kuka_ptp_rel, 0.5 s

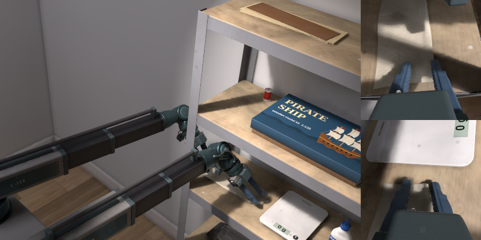R joints 4 132 136 -39 -69 94, 795 -364 839, 32 -61 -72, -94 -11 -32, 30. L joints -11 158 193 43 -81 -80, 796 -136 838, 3 -69 -73, -100 -4 0, 30. Torso joints 523. Camera -325 -895 1993, 63 52 -57, 67 -74 7

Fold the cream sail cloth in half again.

R: PTP_REL {A1 -2.16, A2 -3.6, A3 -3.6, A4 -7.70, A5 -2.02, A6 -15.10}
L: PTP_REL {A1 2.35, A2 -2.6, A3 -2.7, A4 5.32, A5 -1.04, A6 -2.25}
